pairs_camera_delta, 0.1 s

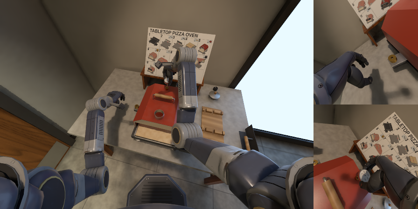R 64 -140 692, -2 62 78, -27 -76 60, 38, tips 15 21 124, 24 73 125, 5 74 125, -10 43 56, -22 42 51. L -232 -11 777, 4 42 91, -17 90 -40, 39, tips 15 -20 124, 24 -74 125, 6 -74 125, -10 -41 66, -21 -39 59. Base. Head 0 53. Camera 762, 0 -59 -80

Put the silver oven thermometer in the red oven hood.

R: position x=-1 y=+5 z=+5 grip=-15 thumb thumb_x=+3 thumb_y=+30 thumb_z=-9 index index_x=-2 index_y=-15 index_z=-3 middle middle_x=+0 middle_y=-14 middle_z=-4 ring ring_x=+0 ring_y=+0 ring_z=+0 little little_x=+0 little_y=+0 little_z=+0 | L: position x=+0 y=+0 z=+0 grip=-1 thumb thumb_x=+0 thumb_y=+0 thumb_z=+0 index index_x=+0 index_y=+0 index_z=+0 middle middle_x=+0 middle_y=+1 middle_z=+0 ring ring_x=+0 ring_y=+0 ring_z=-1 little little_x=+0 little_y=+0 little_z=+0 | head pan=+0.1 tilt=+0.0
